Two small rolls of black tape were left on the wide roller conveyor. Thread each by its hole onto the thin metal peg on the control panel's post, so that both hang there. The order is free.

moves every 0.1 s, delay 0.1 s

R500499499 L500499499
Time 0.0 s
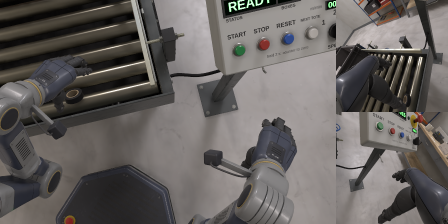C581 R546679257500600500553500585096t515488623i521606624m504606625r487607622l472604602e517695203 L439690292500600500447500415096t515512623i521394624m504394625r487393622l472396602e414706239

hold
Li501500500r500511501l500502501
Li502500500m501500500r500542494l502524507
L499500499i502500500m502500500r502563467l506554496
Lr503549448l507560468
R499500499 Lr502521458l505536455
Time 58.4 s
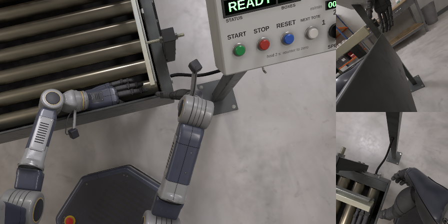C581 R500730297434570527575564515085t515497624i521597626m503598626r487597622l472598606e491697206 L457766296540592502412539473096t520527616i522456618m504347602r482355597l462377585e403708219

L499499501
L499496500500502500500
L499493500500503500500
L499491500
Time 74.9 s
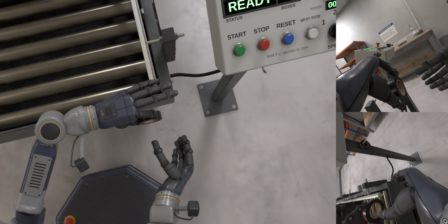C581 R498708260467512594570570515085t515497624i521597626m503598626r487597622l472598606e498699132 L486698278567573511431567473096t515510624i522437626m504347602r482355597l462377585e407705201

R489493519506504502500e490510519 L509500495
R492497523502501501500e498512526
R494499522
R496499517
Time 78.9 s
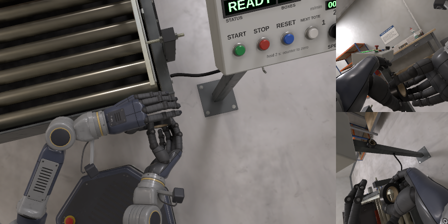C581 R493703272476500597568571517054t515512624i521580625m504583625r487577622l472578609e494705144 L492698275569571512433570474096t515512623i521395624m504393625r487393621l471395602e407705199

hold
Lm500501500
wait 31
R502500494t500520498i498487499m501492499 L496496499
R507501486 L490490498
R519503484501500498500 L483482496
R533506491501500497500t501521497r501497499 L477474495
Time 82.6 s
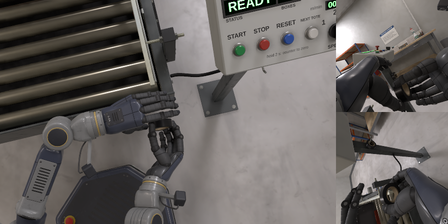C581 R493704270476500597568571517054t515512624i520580625m504582625r487577622l472578609e494704141 L491697275569571512433570474096t515512623i521395624m504394625r487393621l472395602e407704199

R543509498501500497500 L474472495
R548510503501500497500 L474474496
R550510504501501496500 L478478496
R550509505501501496500e509504510 L484484496
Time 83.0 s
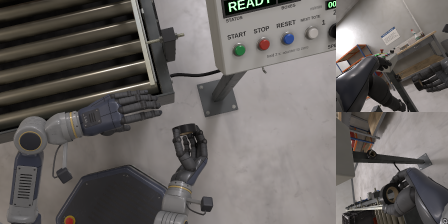C581 R512707267476500597572567518054t514512625i520580625m504582625r488576622l472578609e493702138 L479685273570571512433570474096t515512623i521395624m504394625r487393621l471395602e409704198

R550508505501500496500 L491490497
R550507504501500496500 L496496499
R550507504501501496500
R549508505500501496500
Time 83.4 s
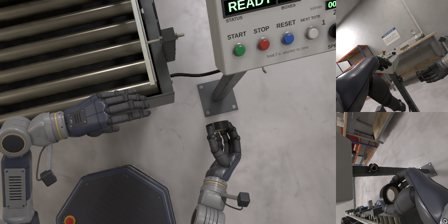C581 R534711270476500597576563519054t514512625i520580625m504582625r488576622l472578609e497704143 L475680272569571512433570474096t515512623i521395624m504394625r487393621l472395602e409704199

R548508505500501496500
R545508504500501497500
R541509505500501497500e461504580
R538510513501501496500e473494591
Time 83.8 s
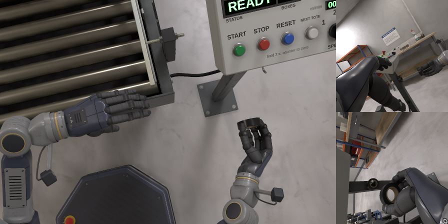C581 R553715272477500597579559519054t514512625i520580625m504582625r488576622l472578609e492708160 L475680272569571512433570474096t515512623i521395624m504394625r487393621l472395602e409704199

R539506522502501494500t503521497r500498500e500487579
R525505533501500494500e512486555
R511505538500500495500
R500503533500501496500
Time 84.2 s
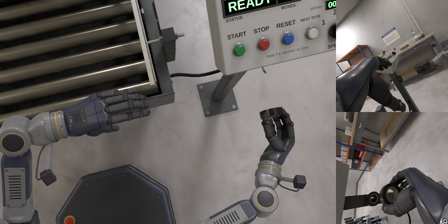C581 R570719282477499597582553520054t516512625i520580625m504582625r488576622l472578609e489704193 L475680272569571512433570474096t515512623i521395624m504394625r487393621l472395602e409705200

R495501523
R494501512
hold
Rt500521497i500488499
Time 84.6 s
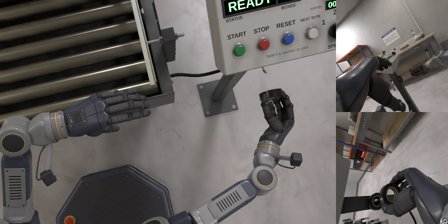C581 R570720293478499597584550520054t516512625i520580625m504582625r488576622l472578609e490701200 L475680272569571512433570474096t515512623i521395624m504394625r487393621l472395602e409705199

hold
hold
hold
hold
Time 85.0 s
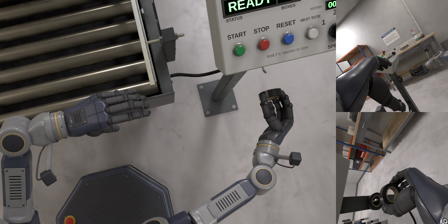C581 R570720293478500597584550519054t516512625i521580626m504582625r488576622l472578609e490701200 L475680272569571512433570474096t515512623i521395624m504394625r487393621l472395602e409705199

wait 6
R497495508
R494491517
R492489522
R492490523499500500500
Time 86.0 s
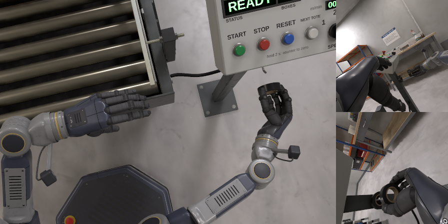C581 R569718298478500597584550519054t515512625i521580626m504582625r488576622l472578609e490700202 L475680272569571512433570474096t515512623i521395624m504394625r487393621l472395602e409705200

R494493521
R495497518
R496500517
R496501516
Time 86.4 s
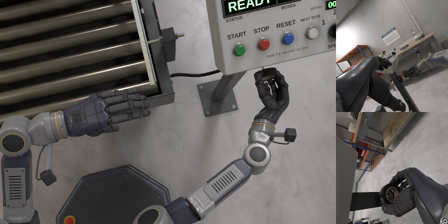C581 R566716307478500597584550519054t515512625i521580626m504582625r488576622l472578609e490697208 L475680272569571512433570474096t515512623i521395624m504394625r487393621l472395602e409705199

R496504513
R496507510
R497507507
R497506505
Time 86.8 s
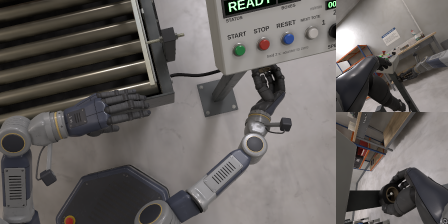C581 R564718313477500597584550519054t515512625i521580626m504582625r488576622l472578609e491695211 L475680272569571512433570474096t515512623i521395624m504394625r487393621l472395602e409705199

R498503503
hold
hold
hold
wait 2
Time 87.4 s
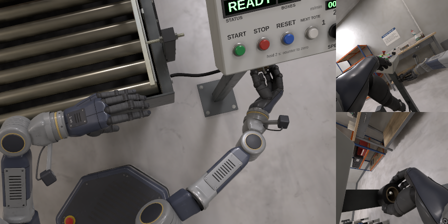C581 R564720314478500597584550519054t515512625i521580626m504582625r488576622l472578609e492694211 L475680272569571512433570474096t515512623i521395624m504394625r487393621l472395602e409705199

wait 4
Rt500520497i500489498
Rt500510499i500495499m500496499r500499500
Rt501500500i500501500m500501500r500501500
Rt500499500i500502500m500502500r500502500l500502500
Rt500498500i500503500m500503500r500503500l500504500
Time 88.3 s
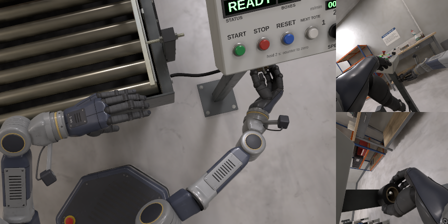C581 R564720314478501597584550519056t515511624i521581625m504583625r488577622l472578609e492694211 L475680272569571512433570474096t515512623i521395624m504394625r487393621l472395602e409705199

Rt500497500i500503500m500504500r500504500l500505500
Rt500492500i500509500m500508500r500513500l500511500
Rt500485500i500516500m500515500r500519500l500515497
Rm500511500l501511497
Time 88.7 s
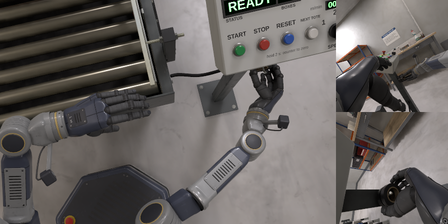C581 R564720314478500597584550519070t515504625i521589626m504591625r487587622l472589609e492694211 L475680272569571512433570474096t515512623i521395624m504394625r487393621l472395602e409705199

Rr500509499l500508497
R500500499
R501499494
R503499485
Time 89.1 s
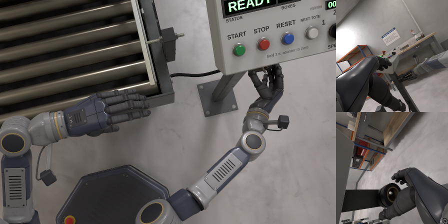C581 R564720314478500597584550519090t515494625i521599626m504599625r487600621l472597606e492694211 L475680272569571512433570474096t515512623i521395624m504394625r487393621l471395602e409705199

R505499477
R507498472
R508497467
R509496461
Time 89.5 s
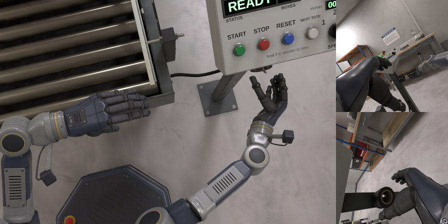C581 R567719304478501598584550519090t515494625i521599626m504599625r487600621l472598606e491697206 L475680272569571512433570474096t515512623i521395624m504394625r487393621l472395602e409705199

R509495460
R509495462
R508495469
R505497477e500503492
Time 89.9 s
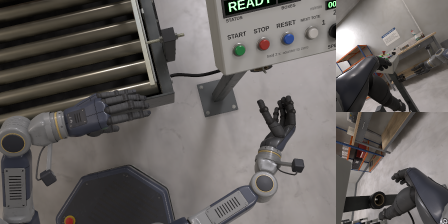C581 R571718287478501598584550519090t515494625i521599626m504599625r487600621l472598606e489702197 L475680272569571512433570474096t515512623i521395624m504394625r487393621l472395602e409705200

R503499487
R500499495
hold
hold
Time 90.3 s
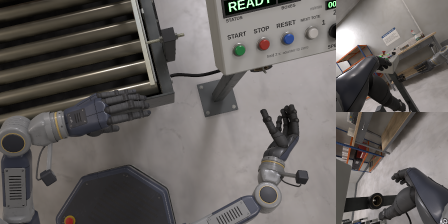C581 R572717282478501597584550519090t515494625i521599626m504599625r487600621l472598606e489703194 L475680272569571512433570474096t515512623i521395624m504394625r487393621l472395602e409705199

hold
hold
hold
hold
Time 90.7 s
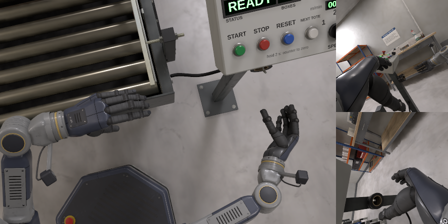C581 R572717282478500597584550519090t515494625i521599626m504599625r487600621l472598606e489703194 L475680272569571512433570474096t515512623i521395624m504394625r487393621l472395602e409705199

hold
hold
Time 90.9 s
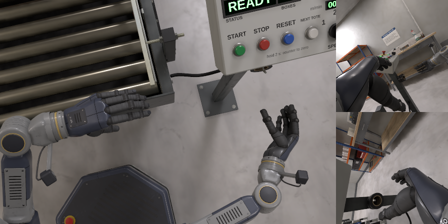C581 R572717282478500597584550519090t515494625i521599626m504599625r487600621l472598606e489703194 L475680272569571512433570474096t515512623i521395624m504394625r487393621l472395602e409705199

hold
hold
hold
hold
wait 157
done
